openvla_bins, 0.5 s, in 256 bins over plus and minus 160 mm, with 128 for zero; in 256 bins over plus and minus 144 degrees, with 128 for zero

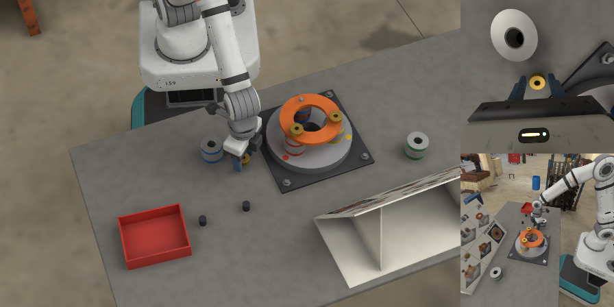R 32 13 1868, 3 56 83, 49 -73 48, 46. Camera 1559, -2 -56 -83

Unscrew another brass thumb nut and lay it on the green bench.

128 93 76 129 145 153 106
